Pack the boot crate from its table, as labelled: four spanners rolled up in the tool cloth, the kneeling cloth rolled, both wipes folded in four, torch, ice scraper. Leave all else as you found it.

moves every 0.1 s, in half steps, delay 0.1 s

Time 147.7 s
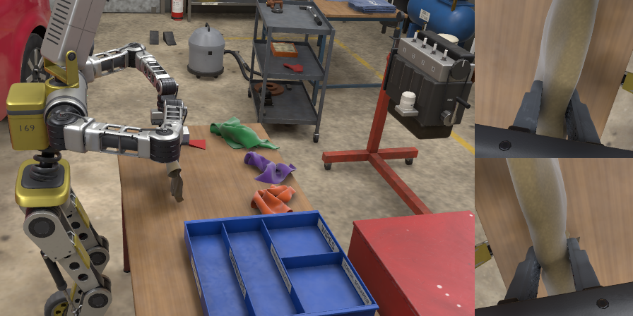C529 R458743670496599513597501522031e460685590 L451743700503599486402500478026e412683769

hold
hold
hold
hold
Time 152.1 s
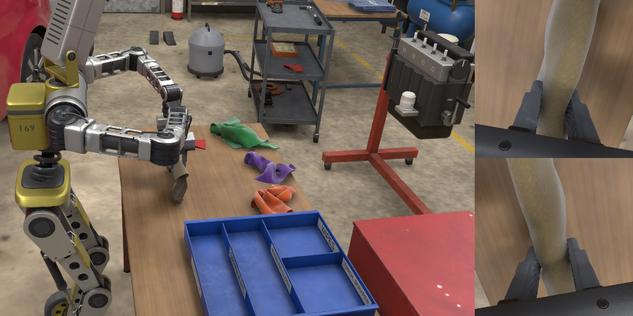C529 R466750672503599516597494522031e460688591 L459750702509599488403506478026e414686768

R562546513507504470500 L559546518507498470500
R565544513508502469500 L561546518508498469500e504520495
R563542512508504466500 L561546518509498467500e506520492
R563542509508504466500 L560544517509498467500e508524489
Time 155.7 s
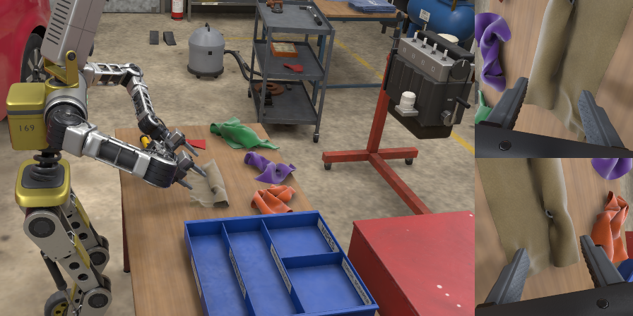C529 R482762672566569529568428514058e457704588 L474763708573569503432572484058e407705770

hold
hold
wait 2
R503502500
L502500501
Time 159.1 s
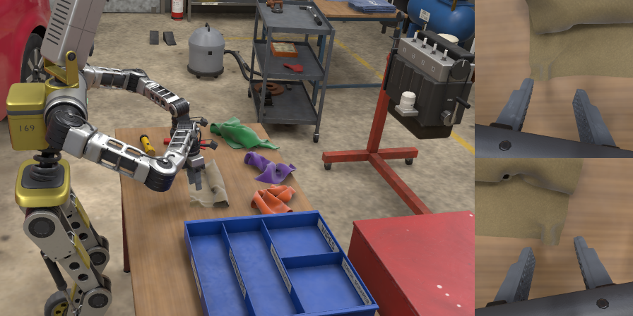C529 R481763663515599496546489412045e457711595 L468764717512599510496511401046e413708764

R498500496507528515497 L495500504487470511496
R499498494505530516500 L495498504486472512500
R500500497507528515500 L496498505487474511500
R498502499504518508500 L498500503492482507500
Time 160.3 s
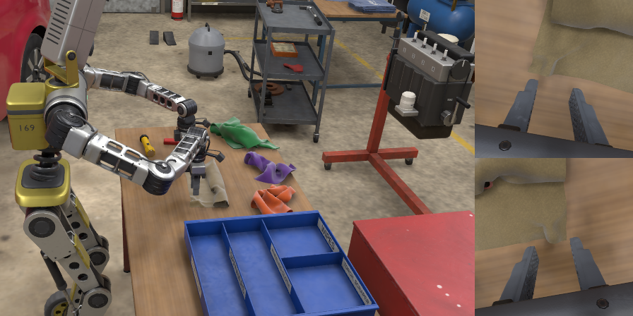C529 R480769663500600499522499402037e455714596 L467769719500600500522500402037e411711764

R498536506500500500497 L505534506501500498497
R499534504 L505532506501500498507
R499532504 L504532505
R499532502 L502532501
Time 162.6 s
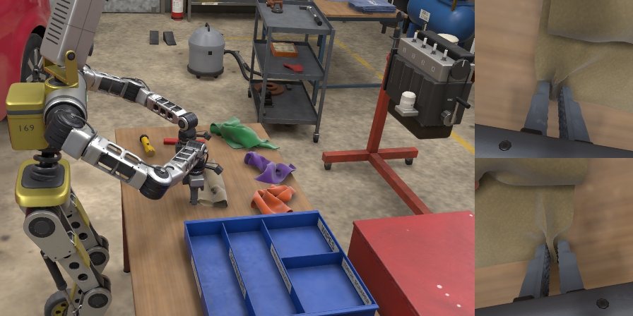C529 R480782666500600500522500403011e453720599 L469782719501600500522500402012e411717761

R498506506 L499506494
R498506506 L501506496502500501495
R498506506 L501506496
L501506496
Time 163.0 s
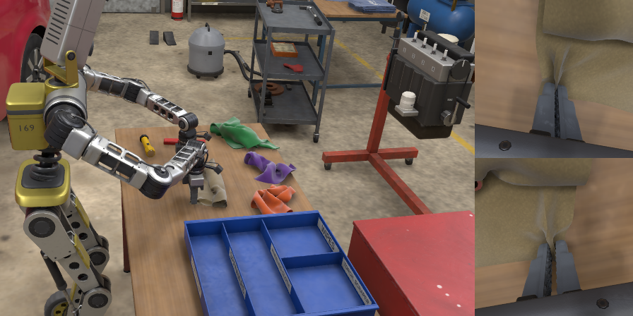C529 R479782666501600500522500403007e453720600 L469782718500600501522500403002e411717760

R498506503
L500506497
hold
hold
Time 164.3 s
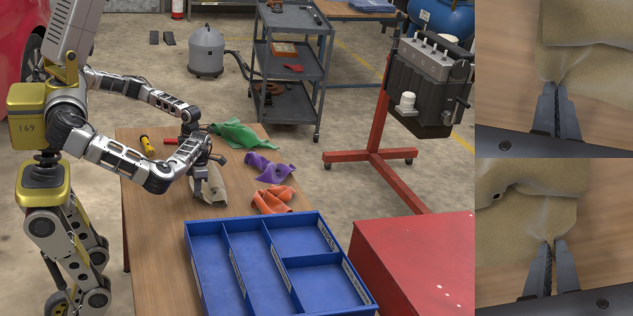C529 R483773668500600500522500403007e455717601 L472774719500600499522499403002e413715761

R543468509 L538472508
R546474512 L545478510
R549488511 L548488513
R551500512 L547498514
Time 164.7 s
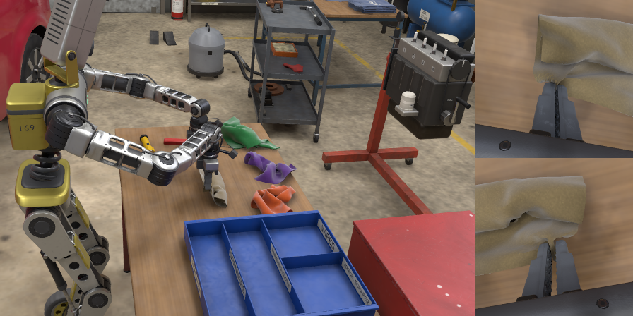C529 R492767670500600500523500403007e457713606 L480768721500600499522499403002e417711757

R549510511 L545508513
R545520510 L542516511
R538526508 L537524507
R532526506 L530528507
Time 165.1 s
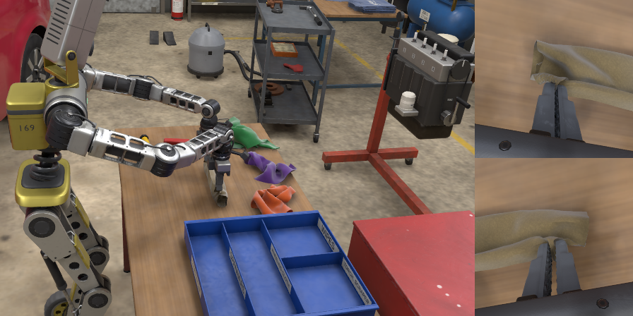C529 R502770672500600500522500403007e457710615 L490770723499600499522499403002e422710751

R519516501 L516518505
R507506500
L500500500
hold
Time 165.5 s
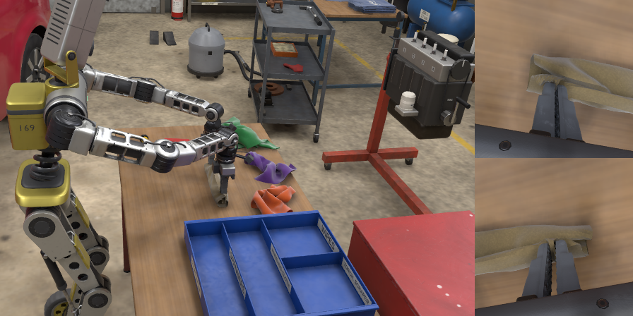C529 R506773672500600500523500403007e456710620 L493773724500600499522499402002e425711746

hold
hold
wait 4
R502502501501500496505 L504500501502500501514
R506504502503502490513 L510500503503500500518
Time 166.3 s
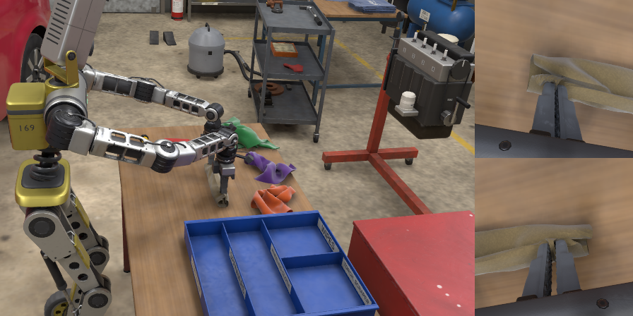C529 R506773672501600500522500403009e456710620 L493773724500600499522499403002e425711746

R510504503503502490500 L515500503502500497500
R513502502500500493500 L516502505501500496500
R518502506500500493500 L519502504502500494500
R522502507502500491500 L521502505503500492500
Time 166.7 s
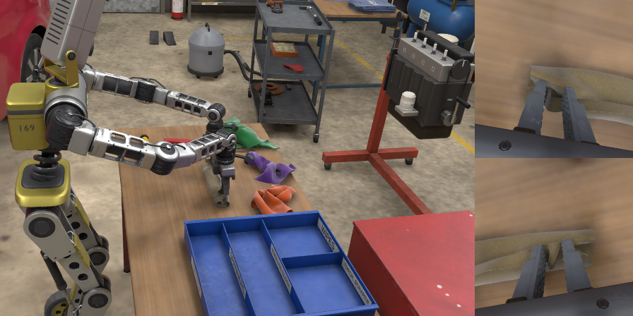C529 R508774673507600501522499402020e456711619 L496774725502600501522500403020e426710744

R522502507503500490500 L524502505504500488500
R524504505504500488505 L525504506502500487505
R524506505505500486500 L525506506502500487500
R525506503503500485500 L525506506503500485500
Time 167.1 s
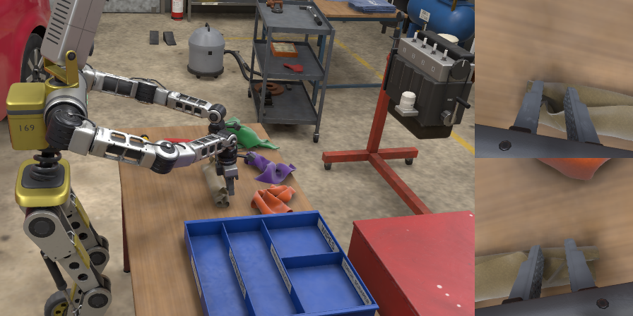C529 R513774674515599503522500402025e456711620 L501774726510599503522500403025e426710743

R519502504502500487500 L520502503504500488500
R515494503502500491503 L516494505503500490503
R509476504 L510476503
R505454504501500498508e512476491 L504456501501500498508e501476516
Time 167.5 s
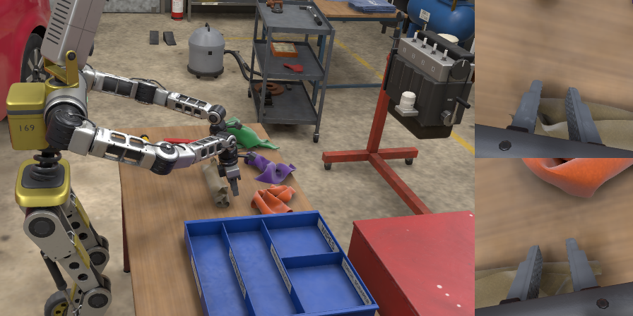C529 R517774675523597505522499402028e456711620 L505774727518598505522501403028e426711743

R494438501e515472479 L492440497499500502500
R488436496499500502500e512472477 L485436497499500504500
R490458497 L488458496
R497484498
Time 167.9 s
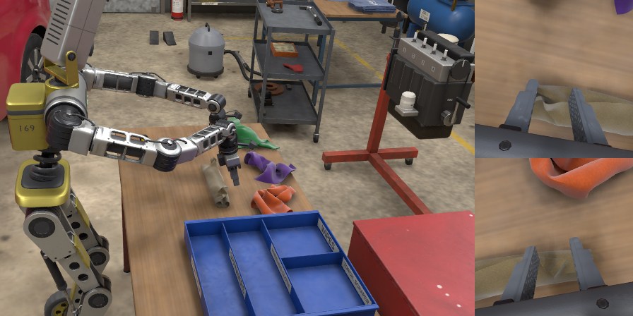C529 R516761675523597505522500402036e458706616 L504762726517598505522501402036e426705747

R500500500500500503500
hold
hold
hold
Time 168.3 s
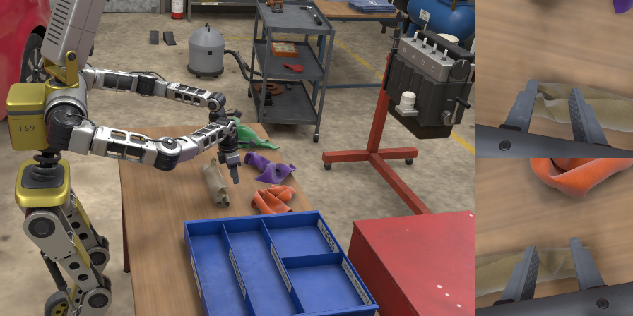C529 R516761675522597505522500402036e458705616 L503761726517599505522501403036e426704748

L500500500
R496500502499492502505 L497494508500498500506
R491498506498480503500 L492484524
R487496511498470503505 L488476536500496497506
R486494512496468505500 L486474539500496497500
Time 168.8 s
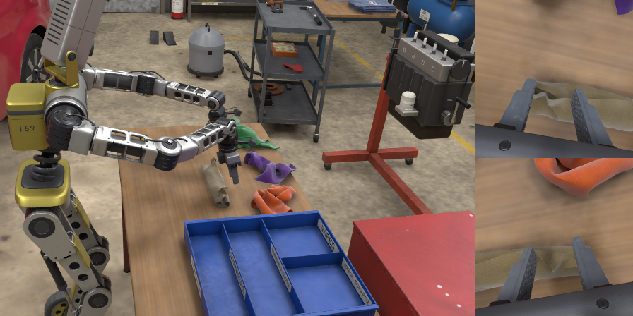C529 R515761675521598505528499404041e458705616 L503760728517598505523501403042e425704749

R486494512496468505505 L487474538500496497506
R486494512496468505500 L487474538501496498500
R485494511496468505506 L486474539500494500506
R487494511496468505500 L486474539500494500500
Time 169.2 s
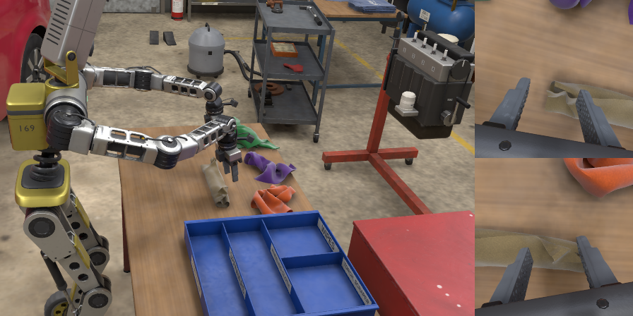C529 R512760678516598507550499414051e458704617 L500754736519598505526500403054e421702756

R487492511496468505505 L486476539500496497506
R486492509496468505500 L484476538500496497500
R486492509496468505505 L486474539501496498505
R486494509496468505500 L489474539
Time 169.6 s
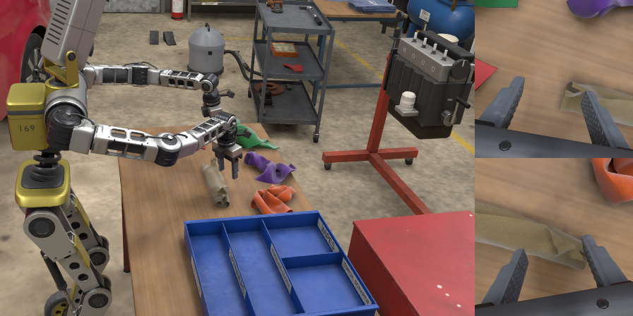C529 R509758680510599508570499428062e458703619 L497749745520598506529500404066e417701762

R487496511496468505504 L490478540500498500503
R487498511498468503500 L491482543
R489498512496468502503 L491484543501498498503
R489500512496468502500 L490484545
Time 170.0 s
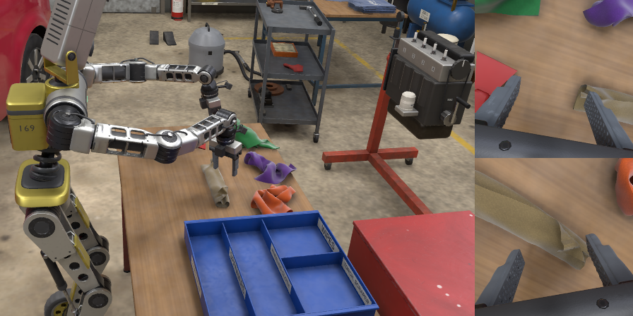C529 R506757682505600508585500447071e458702622 L495744753520598506531500405074e414699766

R489502512497466500503 L491484546500500497500e481488519
R489502512496468499500 L491484546500500497500e481484519
R489502515496468499504 L490482545501500498505
R489502515496468502500 L490482545501500498500
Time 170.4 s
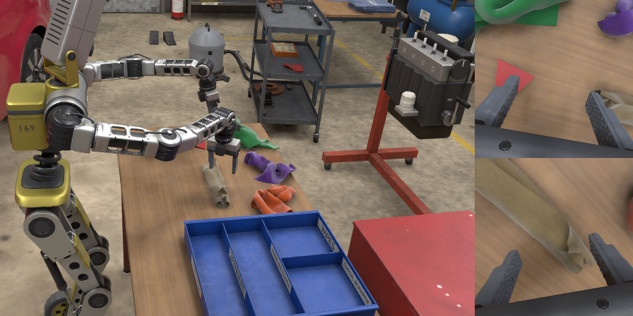C529 R504757685503600506595499469077e457702625 L493741763522597507531500405077e410696770

R489502512496468502503 L491484546501500498503
R489502512496468499500 L491486543501500498500
R490502510496468499503 L490484545501500498503
R489504512497466500500 L490484545501500498500
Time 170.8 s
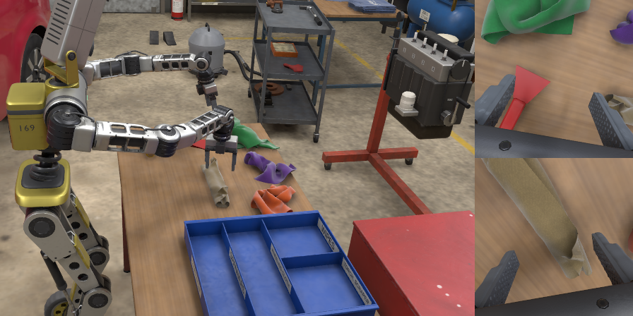C529 R501758688501600503600499493084e456701629 L491737772523597507531500405085e407694773

R491502513497466500503 L491484543501500498500
R491502513496468502500 L491484543501500498500
R493500510497476500500 L492486534
R496500505498488499500 L497494518
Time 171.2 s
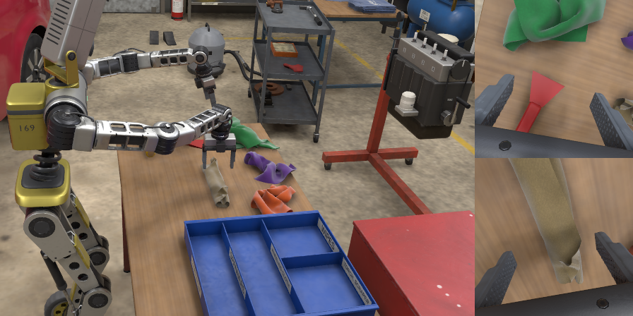C529 R499758690500600501598500517090e455700633 L489734782524597508531500405088e405693775

L500498503500500500505
L501500498
hold
L500500500500500500497
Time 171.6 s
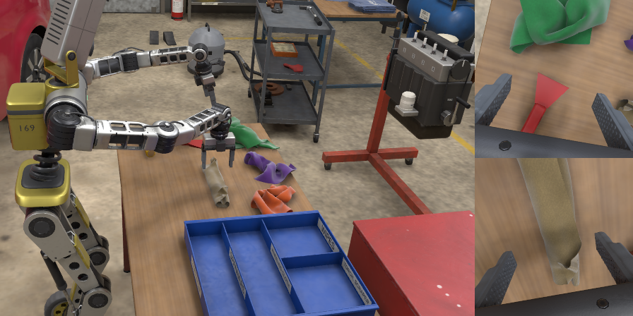C529 R499758691501600500597499523090e455700634 L489733784524597508531500405093e404692775

hold
hold
hold
R499518504503500502496
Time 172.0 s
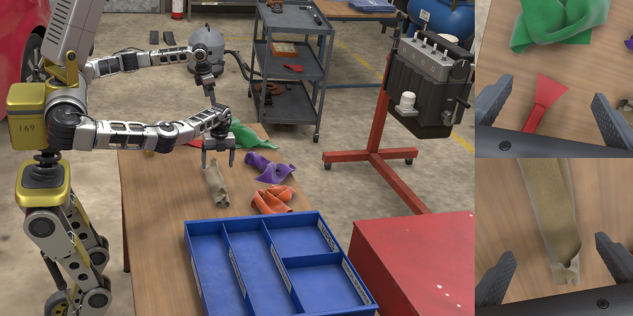C529 R499758691501600500597499522090e455700634 L489733784524597508531500405090e404692775

R501536513505500504493
R499544519506500502500
R499540519507500500497
R500540517506500502500
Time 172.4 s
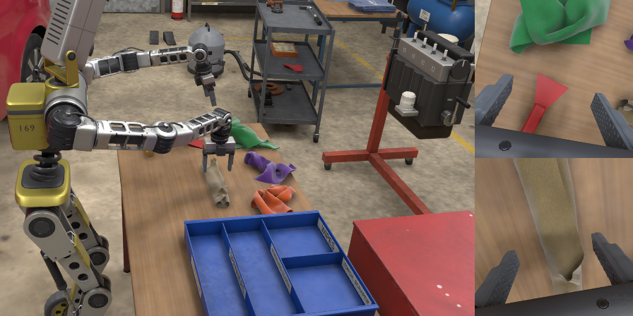C529 R499764693499600503597500522083e453703637 L489733784524597508531500405090e404692775

R501538516506500502500
R500524510
hold
hold
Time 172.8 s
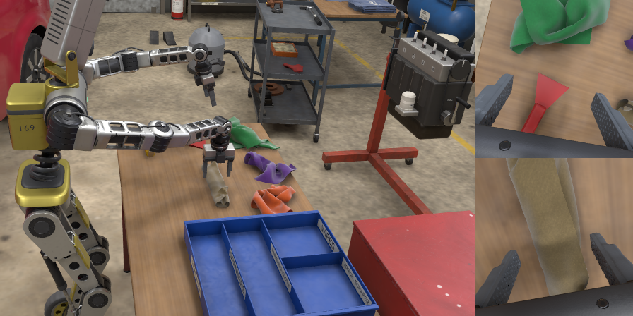C529 R499771696498600507597501522080e449705642 L489733784524597508531500405090e404692775

hold
hold
R501504498
R501508498
R500512500
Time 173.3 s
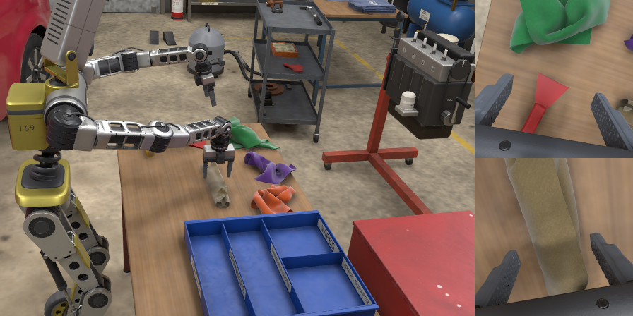C529 R499772696498600507597500522080e449705642 L489733784524597508531500405090e404692775

R500512503
R500510503
R499510502
R500510500
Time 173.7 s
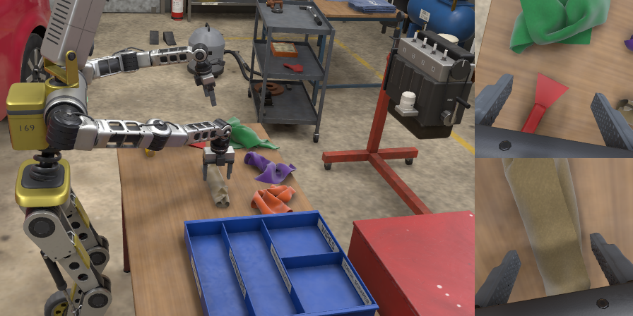C529 R499774696498600507597500522080e447705645 L489733784524597508531500405090e404692775

R500510500
R500508500
R501510498500502500500
hold
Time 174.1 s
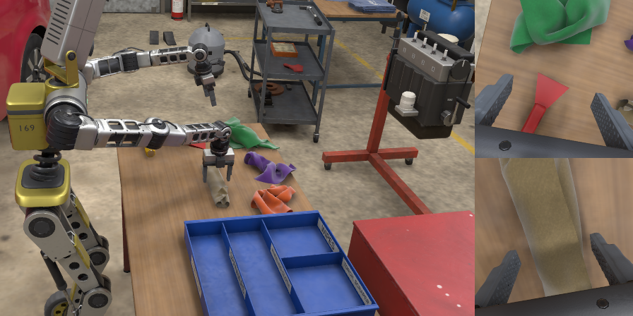C529 R499776696498600507597500522080e446705648 L489733784524597508531500405090e404692775

hold
R500500500
hold
hold
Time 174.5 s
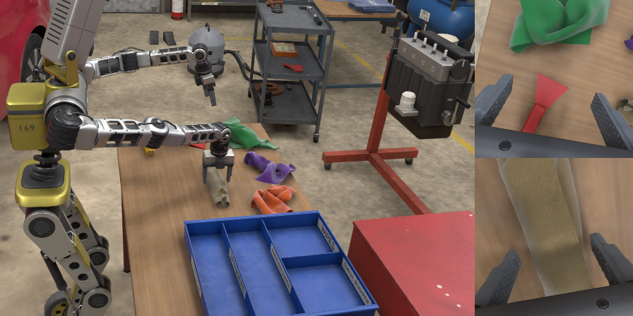C529 R499777696498600507598500522080e445705649 L489733784524597508531500405090e404692775

R497506500500500500496
R497508500
hold
R501502498500500500496
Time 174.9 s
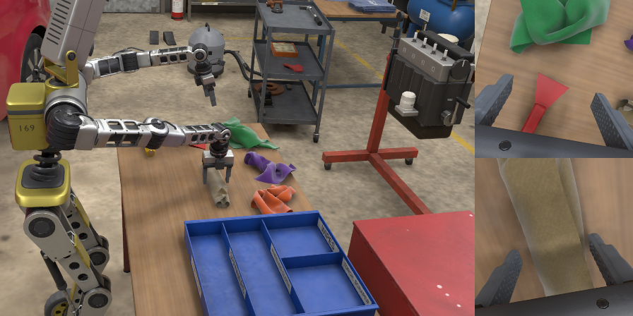C529 R499778696498600507598500522076e445705649 L489733784524597508531500405090e404692775

R500500500
R500500500500500500496
hold
R500500500500500500496
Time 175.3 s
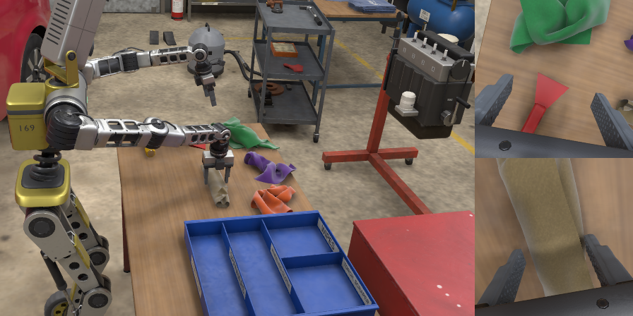C529 R499778696498600507598500522068e445705649 L489733784524597508531500405090e404692775

hold
R500500500500500500496
hold
R500500500500500500496
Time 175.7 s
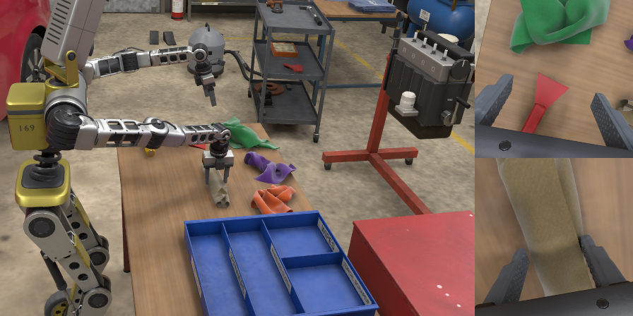C529 R499778696498600507598500522060e445705649 L489733784524597508531500405090e404692775

hold
R500500500500500500496
hold
R500500500500500500496
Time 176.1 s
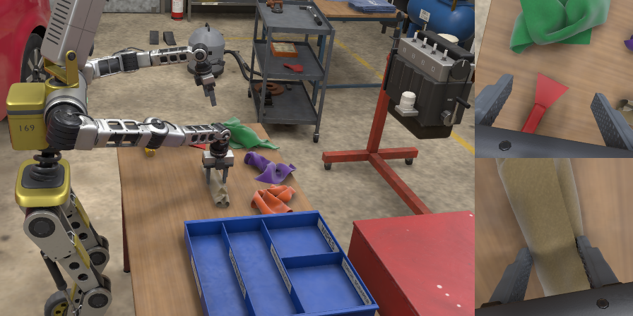C529 R499778696498600507598500522052e445705649 L489733784524597508531500405090e404692775

R500498500500500500530
R501496498e512504484
R501494498
hold
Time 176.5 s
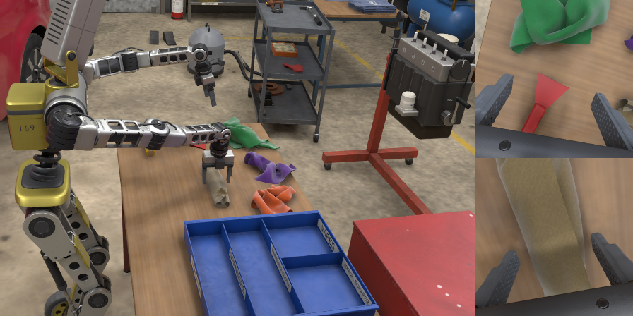C529 R499778696498600507598500522082e446706648 L489733784524597508531500405090e404692775

hold
hold
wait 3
R497500500 B501500500
R494500498 B503500500
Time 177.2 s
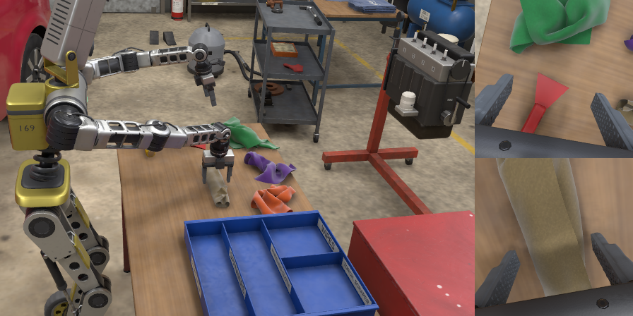C529 R499777696498600507598500522082e447706646 L489733784524597508531500405090e405692775

R489502495 B506500500
R484502495 B509500500
R479500495 B511500500
R475500494 B513500500
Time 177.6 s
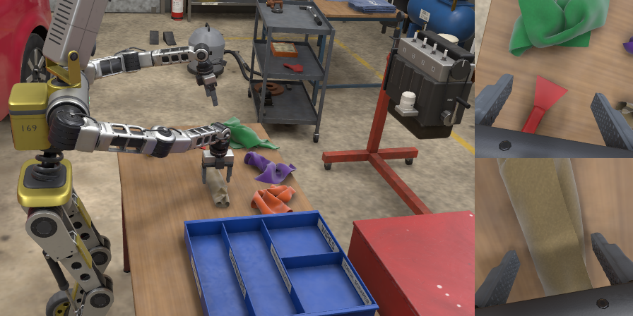C529 R499777696499600507598500522082e452708639 L491733785524597508531500405090e407693775

R472500491 B514500500
R470500493 B515500500
R473500493 B514500500
R473500493 B514500500
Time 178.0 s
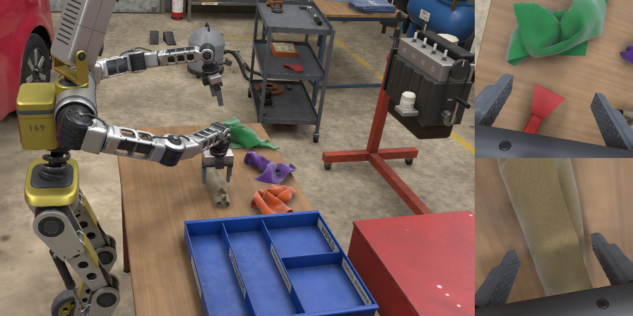C529 R499777696499600507598500522082e461711632 L497733786524597508531500405090e412693777

R475500494 B513500500
R479500495 B511500500
R484502495 B508500500
R490500497 B505500500
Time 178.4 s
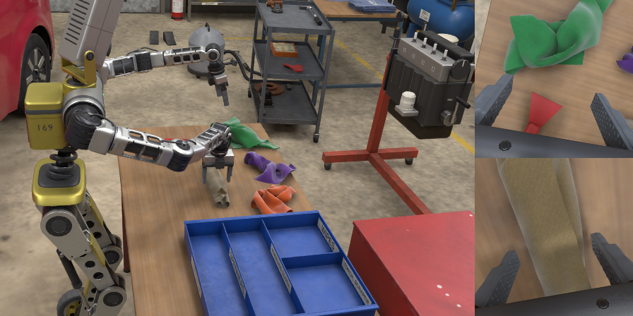C529 R499777696498600507598500522082e467713628 L502733787524597508531500405090e418693778

hold
hold
hold
R500500500
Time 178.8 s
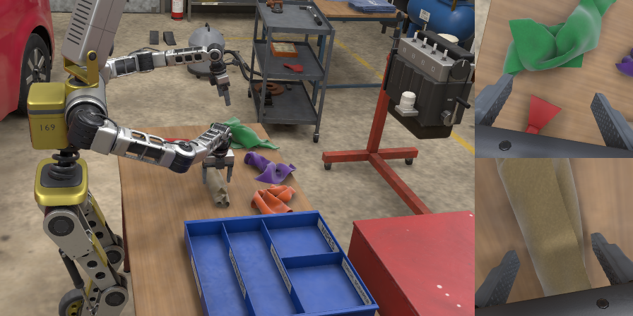C529 R499777696498600507598500522082e468714627 L503733787524597508531500405090e419693778

R502504501
R502506504
R502508504
R502508501
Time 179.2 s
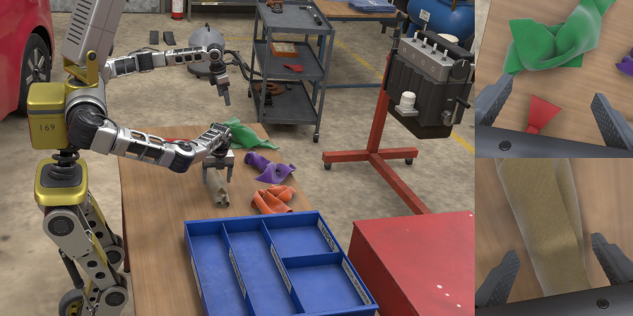C529 R499778696498600507598500522082e468714628 L503733787524597508531500405090e419693778

R501510498
R498510499
R498510499
R500508500
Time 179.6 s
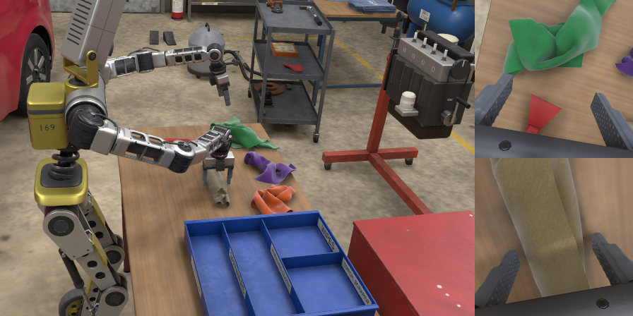C529 R499780696498600507598500522082e468714629 L503733787524597508531500405090e419693778

R500508500
R500508500
hold
hold
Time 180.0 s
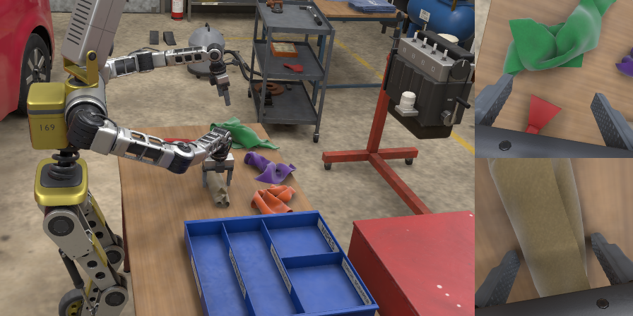C529 R499782696498600507598500522082e467715629 L503733787524597508531500405090e419693778

hold
hold
hold
R500498500
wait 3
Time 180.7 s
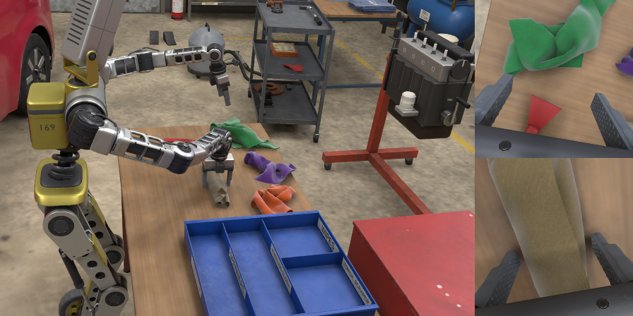C529 R499782696498600507598500522082e467715629 L503733787524597508531500405090e419693778

R497500500500498500496
R496502502
hold
R497500500500500500496
hold
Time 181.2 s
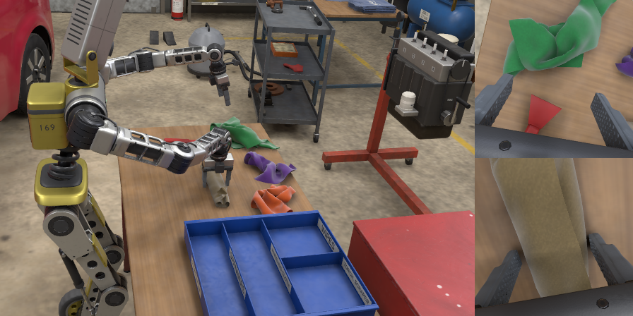C529 R499782696498600507597500523074e467715629 L503733787524597508531500405090e419693778

R498500499500500500496
hold
R500500500500500500496
R500500500
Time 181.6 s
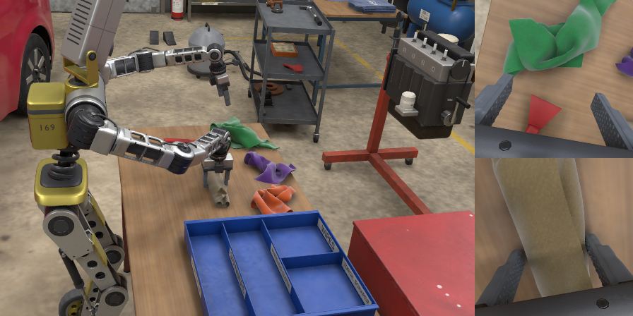C529 R498782696498600507597500523066e467715629 L503733787524597508531500405090e419693778

R500500500500500500496
hold
R500500500500500500496
hold
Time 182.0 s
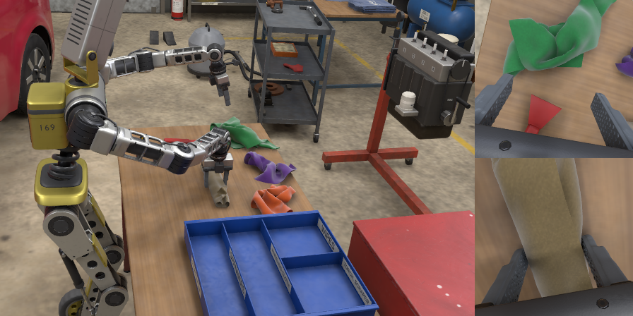C529 R498782696498600507597500523058e467715629 L503733787524597508531500405090e419693778

R500500500500500500496
hold
R500500500500500500496
hold
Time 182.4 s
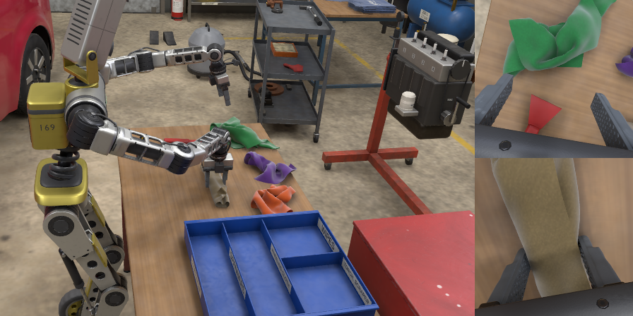C529 R498782696498600507597500523050e467715629 L503733787524597508531500405090e419693778

R500500500500500500496
hold
R500500500500500500496
hold
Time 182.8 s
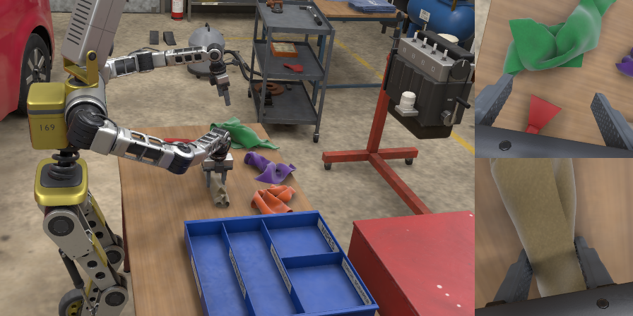C529 R498782696498600507597500523043e467715629 L503733787524597508531500405090e419693778

R500500500500500500496
hold
R500500500500500500496
hold
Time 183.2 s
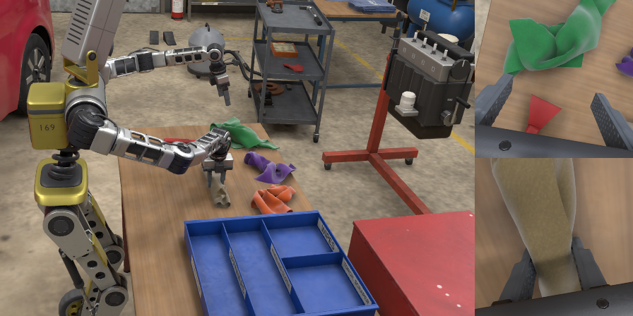C529 R498782696498600507597500523035e467715629 L503733787524597508531500405090e419693778

R500500500500500500496
hold
hold
hold
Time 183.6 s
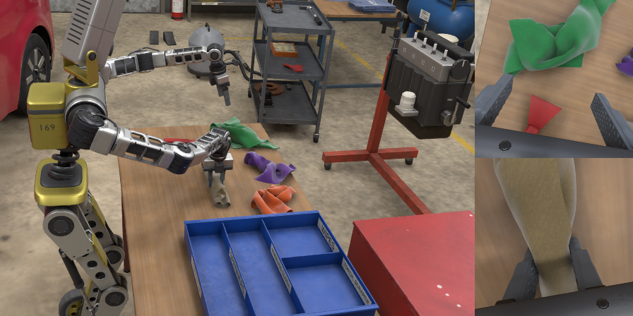C529 R498782696498600507597500523034e467715629 L503733787524597508531500405090e419693778

R500500500500500500496
hold
hold
hold
hold
